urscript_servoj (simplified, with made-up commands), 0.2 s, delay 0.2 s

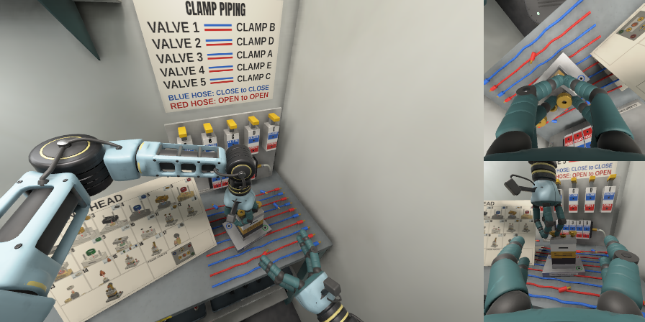R joints -38 37 -22 134 8 10 94, 357 -65 1011, 77 64 7, 64 -77 0, 112, tips 19 -66 131, 19 66 131, -19 66 131, -19 -66 131. L joints 97 29 -102 103 -86 81 157, 438 68 1004, 0 1 -100, 10 100 1, 0, tips 19 3 131, 19 -7 131, -19 -18 131, -19 18 131. Torso joints 761. Base. Camera 137 13 1473, 77 12 -62, 16 -99 0
right: servoj([-0.6662, 0.6403, -0.3821, 2.3394, 0.1423, 0.1692, 1.6363])
right: rq_move(0)
right: set_thumb([0.019, -0.066, 0.131])
right: set_index([0.019, 0.066, 0.131])
right: set_middle([-0.019, 0.066, 0.131])
right: set_ring([-0.019, -0.066, 0.131])
left: servoj([1.6912, 0.5127, -1.7761, 1.8038, -1.5050, 1.4088, 2.7474])
left: rq_move(255)
left: set_thumb([0.019, 0.003, 0.131])
left: set_index([0.019, -0.007, 0.131])
left: set_middle([-0.019, -0.018, 0.131])
left: set_ring([-0.019, 0.018, 0.131])
set_torso([0.761])
set_base([0.000, 0.000, 0.0000])

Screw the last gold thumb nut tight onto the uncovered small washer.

right: servoj([-0.6652, 0.6403, -0.3825, 2.3387, 0.1425, 0.1690, 1.6365])
left: servoj([1.6809, 0.5381, -1.7645, 1.8042, -1.5126, 1.4193, 2.2730])
left: set_thumb([0.019, -0.010, 0.124])
left: set_index([0.019, 0.015, 0.118])
left: set_middle([-0.019, 0.003, 0.121])
left: set_ring([-0.019, -0.003, 0.121])
set_base([0.000, 0.000, 0.0001])
